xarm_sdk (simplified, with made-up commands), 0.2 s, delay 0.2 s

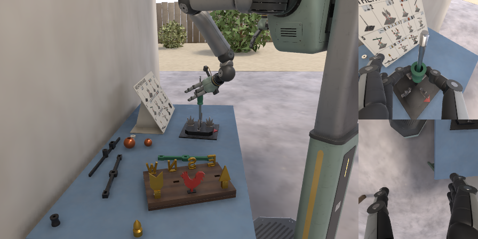R 460 -372 433, 0 0 -100, 76 65 0, 126, tips 0 -75 145, 23 74 147, 0 74 147, -23 74 147. L 529 76 224, 81 -11 -57, -13 -99 0, 24, tips 0 22 144, 23 -78 146, 0 -20 146, -23 -77 145. Base. Camera -440 1050 609, 71 -60 -36, -65 -76 -2
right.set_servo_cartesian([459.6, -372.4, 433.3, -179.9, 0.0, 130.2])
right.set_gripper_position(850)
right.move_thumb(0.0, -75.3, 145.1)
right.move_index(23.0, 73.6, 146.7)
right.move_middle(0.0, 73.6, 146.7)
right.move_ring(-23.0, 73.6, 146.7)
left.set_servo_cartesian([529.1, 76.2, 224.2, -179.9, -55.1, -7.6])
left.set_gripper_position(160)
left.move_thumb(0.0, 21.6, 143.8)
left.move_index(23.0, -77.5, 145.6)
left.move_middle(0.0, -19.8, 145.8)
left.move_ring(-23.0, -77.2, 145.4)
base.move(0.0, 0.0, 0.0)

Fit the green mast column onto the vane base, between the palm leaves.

right.set_servo_cartesian([459.6, -372.3, 433.3, -179.9, 0.1, 130.2])
left.set_servo_cartesian([528.1, 76.6, 213.6, -179.9, -55.1, -7.5])
left.set_gripper_position(60)
left.move_thumb(0.0, -0.1, 134.5)
left.move_middle(0.0, 14.1, 127.9)
left.move_ring(-23.0, -77.7, 144.9)
base.move(0.1, -0.1, 0.0)
